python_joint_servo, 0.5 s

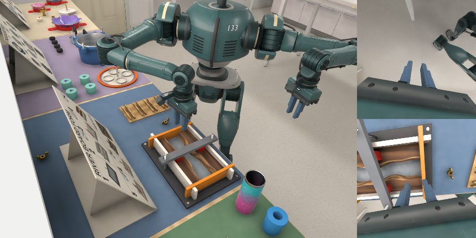R joints 87 28 -91 107 -94 88 -63, 412 -66 93, 1 1 -100, -62 -79 -1, 32. L joints 103 83 -92 130 -82 97 -8, 322 329 170, 0 0 -100, -82 -58 0, 22. Torso joints 351. Base. Camera 1130 55 733, -75 -14 -65, -22 97 5
right.servo_j([1.514, 0.493, -1.580, 1.869, -1.639, 1.541, -1.100])
right.gripper.move(0.032)
left.servo_j([1.805, 1.453, -1.614, 2.269, -1.429, 1.694, -0.132])
left.gripper.move(0.022)
torso.move(0.351)
base.move(0.000, 0.000, 0.000)

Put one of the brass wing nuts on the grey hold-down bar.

right.servo_j([1.428, 0.801, -1.664, 2.270, -1.773, 1.493, -1.132])
right.gripper.move(0.035)
left.servo_j([1.805, 1.453, -1.615, 2.268, -1.430, 1.694, -0.133])
